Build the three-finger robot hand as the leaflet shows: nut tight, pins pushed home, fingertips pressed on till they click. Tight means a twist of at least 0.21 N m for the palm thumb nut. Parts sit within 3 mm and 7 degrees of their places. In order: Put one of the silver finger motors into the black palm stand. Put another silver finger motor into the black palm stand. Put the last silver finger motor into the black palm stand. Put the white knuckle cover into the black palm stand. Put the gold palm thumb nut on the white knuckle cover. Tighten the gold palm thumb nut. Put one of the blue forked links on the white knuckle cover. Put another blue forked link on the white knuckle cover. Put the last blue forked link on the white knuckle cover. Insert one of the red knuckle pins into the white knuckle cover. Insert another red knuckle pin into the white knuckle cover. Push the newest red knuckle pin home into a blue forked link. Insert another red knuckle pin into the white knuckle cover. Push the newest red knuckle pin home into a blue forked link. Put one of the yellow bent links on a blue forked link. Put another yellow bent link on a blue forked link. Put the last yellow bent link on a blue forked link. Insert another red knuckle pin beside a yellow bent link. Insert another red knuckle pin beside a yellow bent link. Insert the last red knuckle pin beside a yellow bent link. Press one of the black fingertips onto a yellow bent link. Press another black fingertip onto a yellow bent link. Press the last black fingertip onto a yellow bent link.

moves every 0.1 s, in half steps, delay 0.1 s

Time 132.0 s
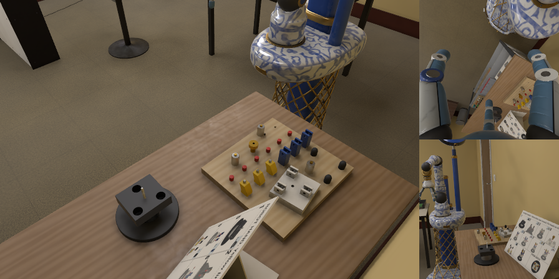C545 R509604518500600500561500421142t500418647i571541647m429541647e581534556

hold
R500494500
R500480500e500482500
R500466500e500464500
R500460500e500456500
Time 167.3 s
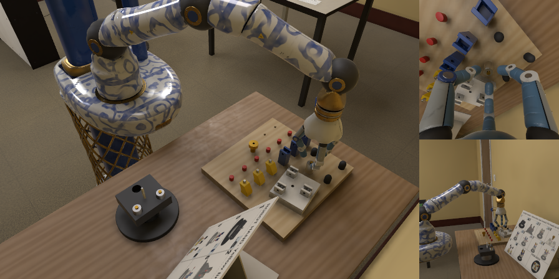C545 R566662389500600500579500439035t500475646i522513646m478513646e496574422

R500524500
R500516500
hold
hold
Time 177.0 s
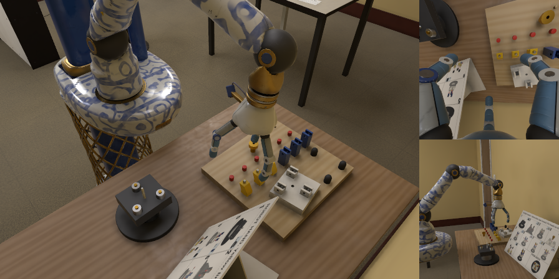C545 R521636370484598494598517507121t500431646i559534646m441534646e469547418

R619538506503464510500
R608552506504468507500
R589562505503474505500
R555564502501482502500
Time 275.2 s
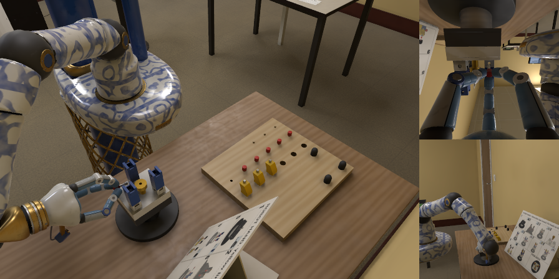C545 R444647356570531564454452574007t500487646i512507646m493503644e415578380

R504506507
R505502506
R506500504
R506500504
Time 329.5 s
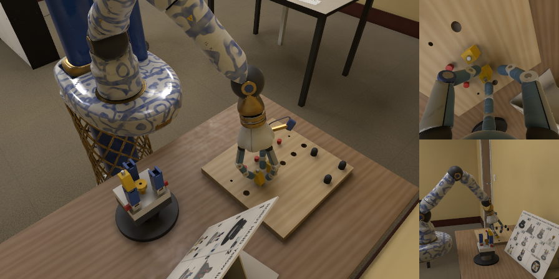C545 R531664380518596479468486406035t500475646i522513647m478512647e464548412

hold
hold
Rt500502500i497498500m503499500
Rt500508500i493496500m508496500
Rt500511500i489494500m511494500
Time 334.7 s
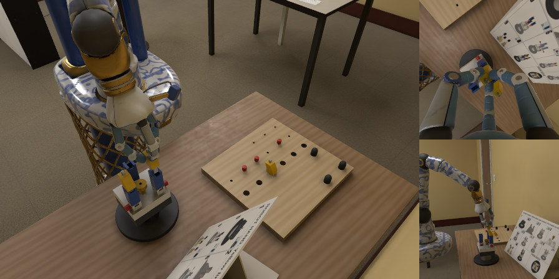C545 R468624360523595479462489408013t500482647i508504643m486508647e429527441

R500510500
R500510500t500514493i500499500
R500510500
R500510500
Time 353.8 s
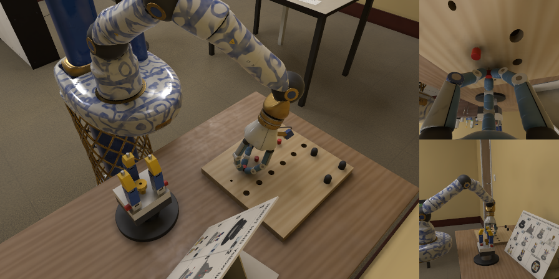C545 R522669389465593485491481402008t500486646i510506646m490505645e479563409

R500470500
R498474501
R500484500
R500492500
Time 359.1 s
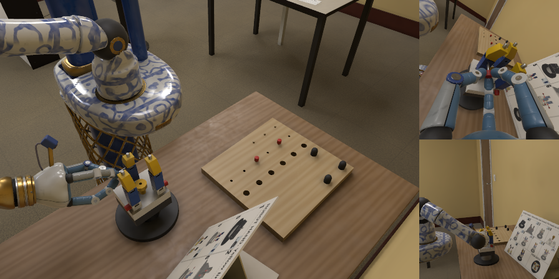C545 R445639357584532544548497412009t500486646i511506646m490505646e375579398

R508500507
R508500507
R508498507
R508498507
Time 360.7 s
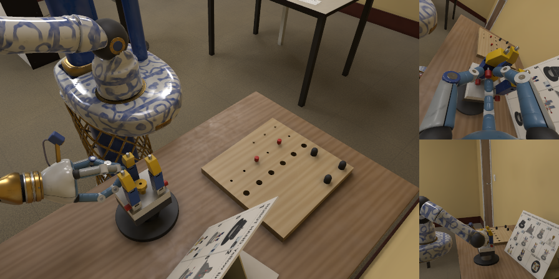C545 R448639360584532544548497412021t500480646i515509647m485508646e375577399

hold
hold
R500502500
hold
hold
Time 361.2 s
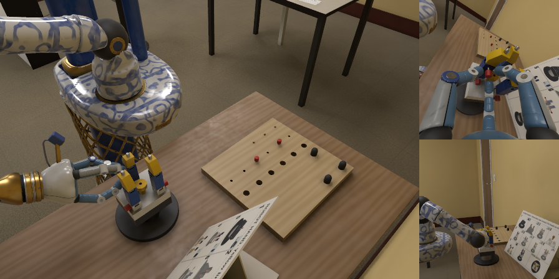C545 R448639360584532544548497412025t500479646i517510647m482510646e375577399

R496500497
R491500491
R487498488
R486498489
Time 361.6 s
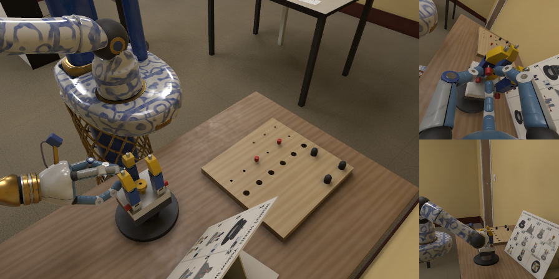C545 R447639358584532544548497412025t500479646i517510647m482510646e375578399

R486500489
R486500489
R487504496
R489512505
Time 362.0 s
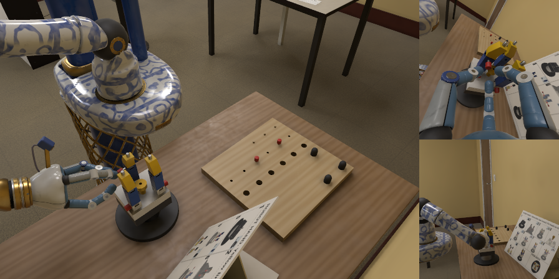C545 R443639356584532544548497412025t500479646i517510647m482510646e375579398

R492516511
R492516511
R493510508
R498504505
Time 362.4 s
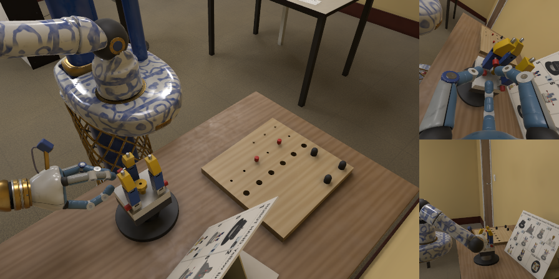C545 R441643358584532544548497412025t500479646i517510647m482510646e374580399

R504500504
R507498505
R508496507
R508496507
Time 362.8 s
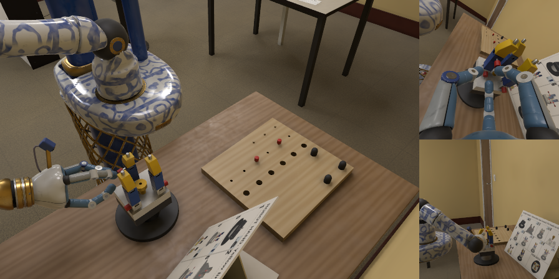C545 R442643359584532544548497412025t500479646i517510647m482510646e374580399

R508498507
R507498505
R504498503
R501500502
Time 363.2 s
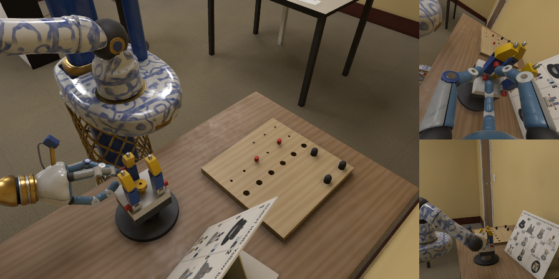C545 R444642360584532544548497412025t500479646i517510647m482510646e374579400

hold
hold
R496498496
R491494491
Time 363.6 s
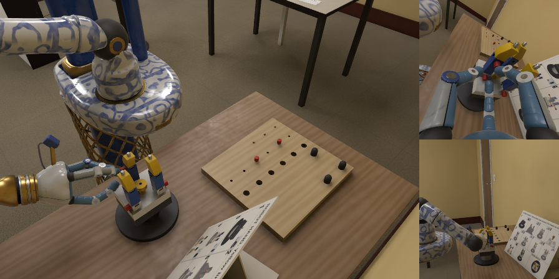C545 R444642360584532544548497412025t500479646i517510647m482510646e374578400

R487476488
R487452488501500502500
R504422494504500512500
R523398502506502521500
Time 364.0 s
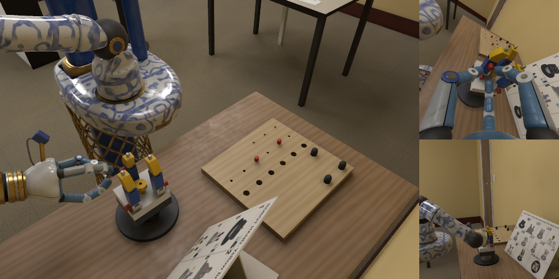C545 R441635358583534544548498412025t500479646i517510647m482510646e375576400

R546398513508504534500
R563412522510506542500e570400537
R576430527510508547500
R583444532509512549500
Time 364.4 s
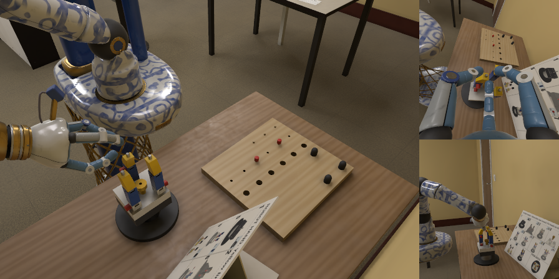C545 R452615361573553544542516411025t500479646i517510647m482510646e387555407

R589456534507514550500
R591466535505516551500
R591478535504518549500
R593488539503520550500
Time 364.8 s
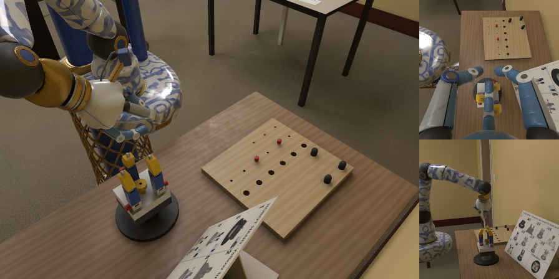C545 R471607369553575540523533408025t500479646i517510647m482510646e407539416

R594496540499522552500
R595502538496524551500
R595510538493524548500
R593518539492524546500
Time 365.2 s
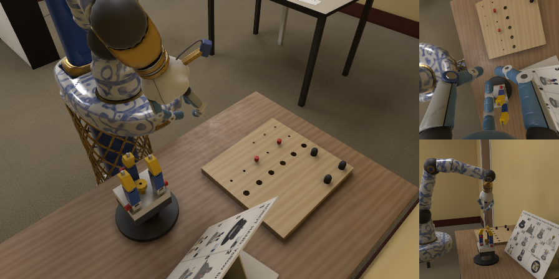C545 R490608377526591533494536407025t500479646i517510647m482510646e424534421

R592526541489526546500e570514479
R593534539486526543500e578524472
R591546539483526542500
R588558539482526540500
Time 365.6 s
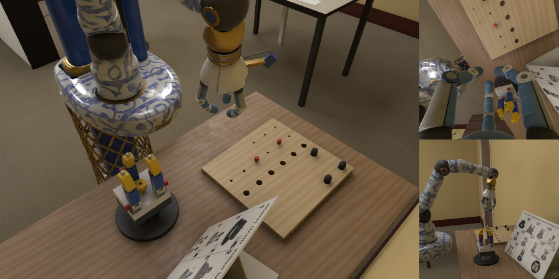C545 R509614386499597523467521408025t500480646i517510647m482510646e440537416

R583570537480524537500
R578584535479522535500
R568600533481520529500
R559614529481518525500
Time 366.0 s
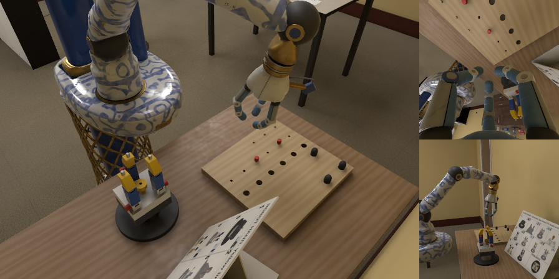C545 R526631394474596511449497414025t500480646i517510647m482510646e464548413

R539620521485512519500e580574494
R525620514490508512500e557568489
R508602507496504504500
R497576504
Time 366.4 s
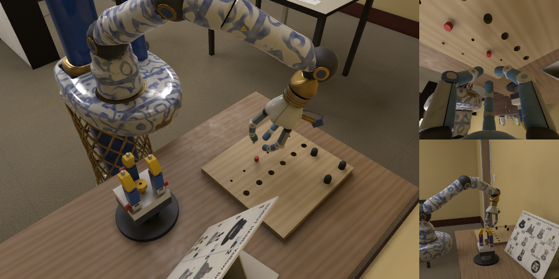C545 R534655398463593505443482420025t500480646i517510647m482510646e483564412

R494546501499500498500
R493524499
R497510499
hold
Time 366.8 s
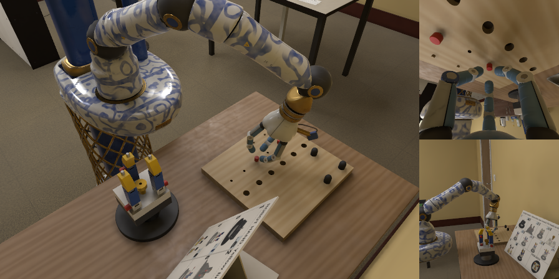C545 R533664398463593505443481420025t500480646i517510647m482510646e485569411

hold
R498498501
hold
hold
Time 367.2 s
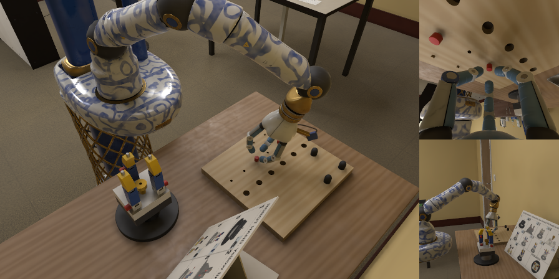C545 R533664398463593505443481420025t500480646i517510647m482510646e485569411

hold
R497504499
R496510500
R494516501
R492522502
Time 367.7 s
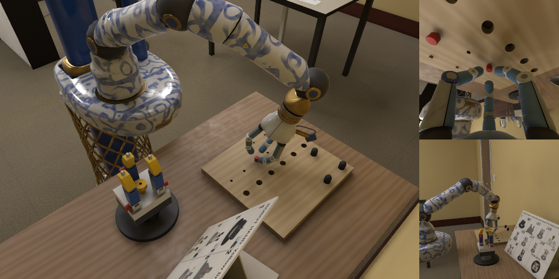C545 R532666398463593505443481420025t500480646i517510647m482510646e485569410

R491518500
R494512501
R498506501
R500502500
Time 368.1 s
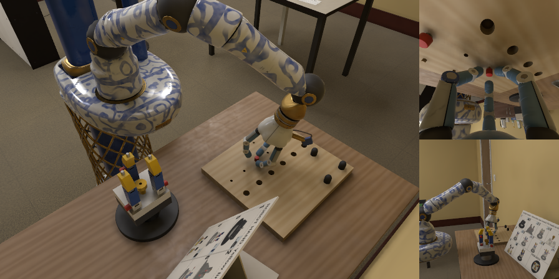C545 R531670398463593505443481420025t500480646i517510647m482510646e485570410

hold
Rt500504501i495497500m504498501
hold
Rt500504500m504498500
Rt500506500i495497500m505497500
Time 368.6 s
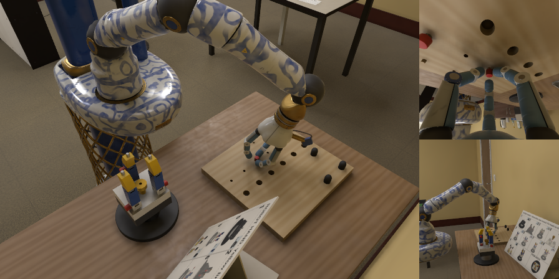C545 R531670398463593505443481420018t500483647i514508647m485509647e485570410

Rt500506500i495497500m505497500
Rm505497500
Rt500503498i496497497m503498498
Rt500506496i490493493m508496495
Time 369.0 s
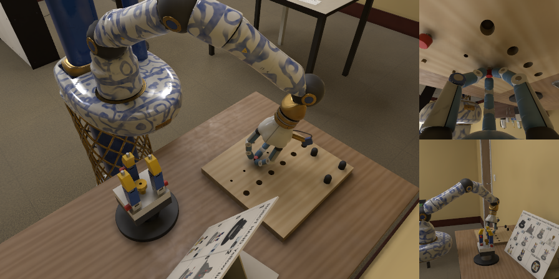C545 R531670398463593505443481420010t500487648i512507648m489506647e485570410

R500498500t500509494i487491491m510495493
R500492500t500508496i490493494m508496495
R500482500i490492494
R500472500
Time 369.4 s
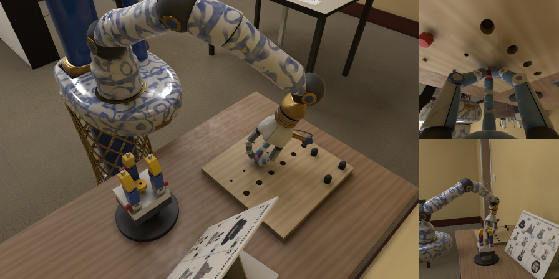C545 R531669398463593505443481420008t500487646i510507647m490505646e485569410

R500472500t500508496
R498480501
R500488500
R500494500
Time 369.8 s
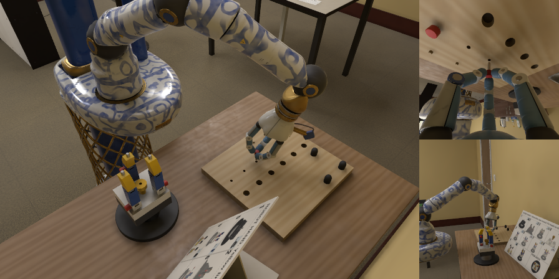C545 R531664398463593505443481420008t500487646i511507647m490505646e484567411

hold
hold
R500494500
R499484498
R499466498i490491493m507497496e488488499
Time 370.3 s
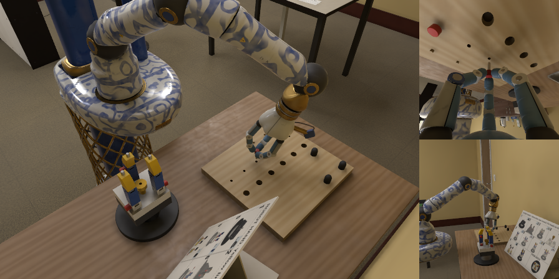C545 R531662398463593505443481420008t500487646i511507647m490505646e484566411

R496446497502500499500
R487420491504498496500
R475400486508496494500m507498497
R461392475512494487500t500509496i489490493
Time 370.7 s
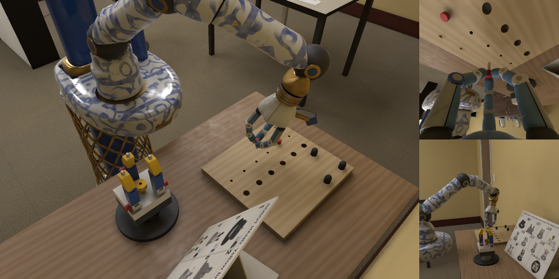C545 R529648397466594506443485419008t500487646i511506646m490505645e479560412

R448394463518490482500t500510495i488490492m509496495
R435404454521488479500t500511494i486489491m511495494e405448489
R426418450523488475500t500512494i486488490
R420432448523486471500
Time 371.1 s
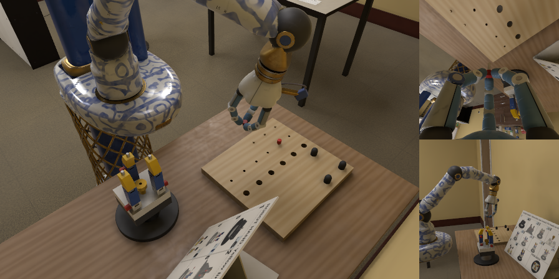C545 R518627389479596516449503414008t500487646i511506646m491505645e462547412

R419442444522484469500
R416454444522484469500
R415462442522484467500
R415470442520484463500e423504480
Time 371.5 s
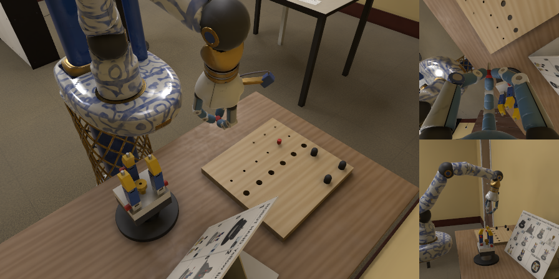C545 R501615377499595530463528411008t500487646i511506646m491505645e442541411

R415478442519484462500e426514472
R415486442517486462500e428522467
R415490442516486461500
R413496443513486460500
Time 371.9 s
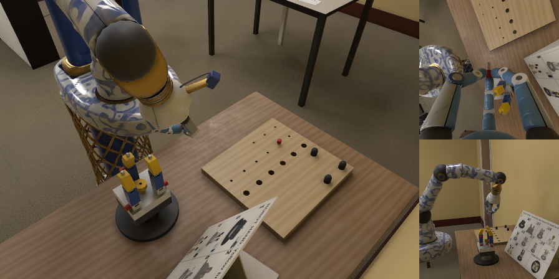C545 R483610365522588543484546413008t500487646i511506646m491505645e426543406

R413504443513486458500
R415512442512486456500
R416520444510488457500
R417528445507490456500
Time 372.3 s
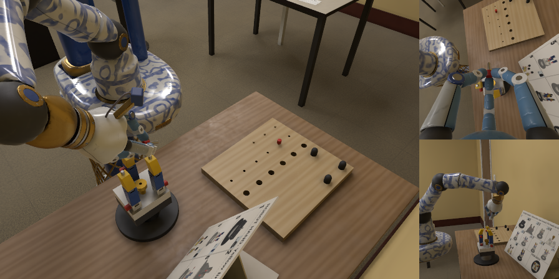C545 R465611352543573553509555417008t500487646i511506646m491505645e412553396

R420538446507492456500e444602450
R426552450505494457500
R433566455505494460500
R451584469503496465500i486487490m509495495
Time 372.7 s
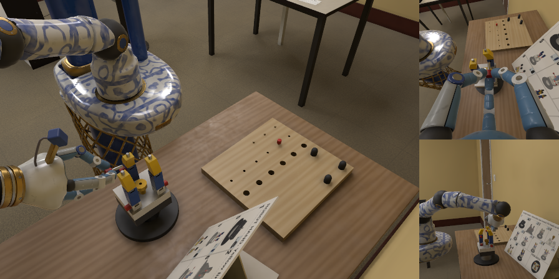C545 R449619341561553559532551420008t500487646i511506646m491505645e400574386

R471596481503498474500
R492580497502498486500
R512554510500498496500
R516528514
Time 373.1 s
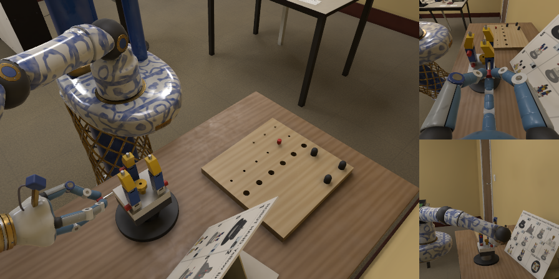C545 R444636338568541561541546422008t500487646i511506646m491505645e397593380

R512512510t501511494i487488490m507497496
R506502504t501510495i488489492m506498498
Rt501509495i489490492m504498498
hold
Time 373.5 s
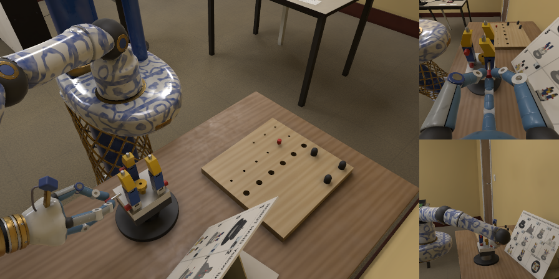C545 R446638340568541561542546422008t500487646i511506646m490506646e396593381

hold
R501500502
hold
hold
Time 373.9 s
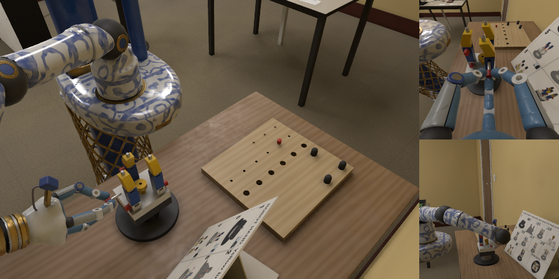C545 R446638340568542561541546422008t500487646i511506646m490506646e396592381

hold
R503500501
R504500504499502498500
R508502507497504499500
R505502506
R504502504
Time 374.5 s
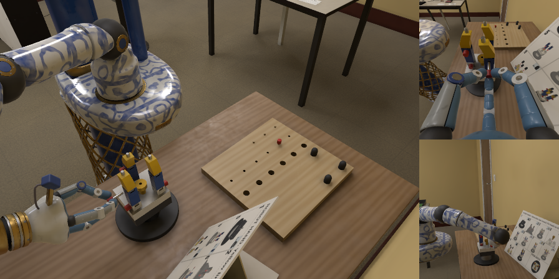C545 R447639341569542559541545421008t500487646i511506646m490506646e394591382

R504502503
R504502504
R507502505
R508500507
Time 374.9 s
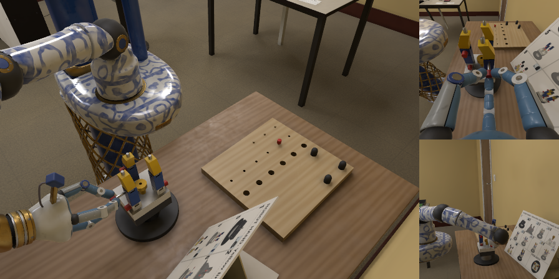C545 R448639342569542559540545420008t500487646i511506646m490506646e394590382

R508500507
R508500507
R510500506
R510500506
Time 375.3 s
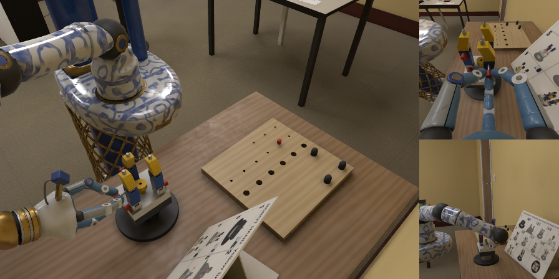C545 R450639343569542559540545420008t500487646i511506646m490506646e393588383

R507500505
hold
hold
Rt501510495i487489491m506498497
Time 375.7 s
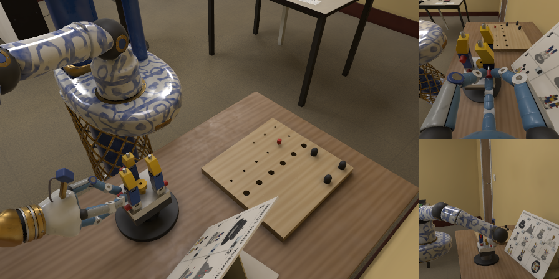C545 R451639344569542559540545420008t500487646i511506646m490506646e393587383

Rt500506497i492493495m503499498
R500500500t500501500i499499500m501500500
Rt500499500i501500500m499500500
Rt500498500i501501500m499501500
Ri502501500m498501500
Rt500498500m497502500
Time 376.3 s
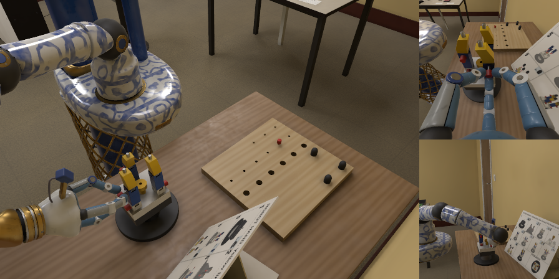C545 R451639344569542559540545420012t500485646i512507647m489506646e393588383

Rt500495500i505503499m494503500
Rt500495500
Rt500497500i504502500m496503501
hold
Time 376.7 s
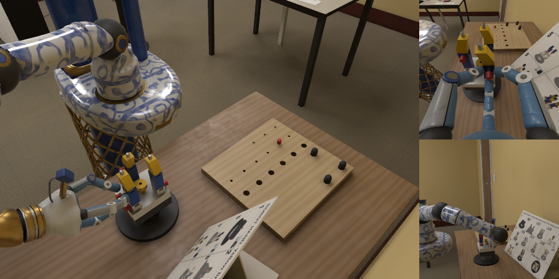C545 R451640344569542559540545420022t500480646i516510646m484509646e393587383

hold
Rm499500500
Rm499500500
hold
R497502499
R493500495
R488500490
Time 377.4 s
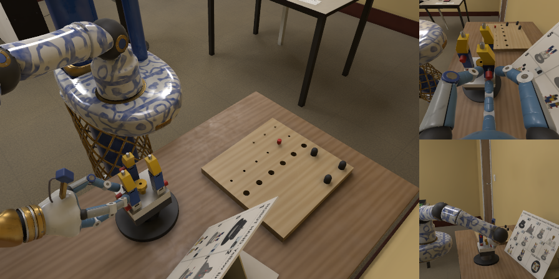C545 R451640344569542559540545420025t500480646i518510647m482510647e393588383

R485500487
R486500489
R487500488
R492500488
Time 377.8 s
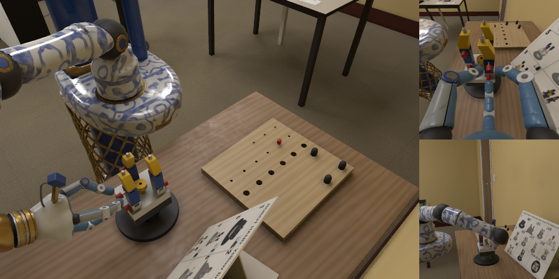C545 R448640341569542559540545420025t500480646i518510647m482510647e394590382

R500504487
R509506487
R513506485
R512504487
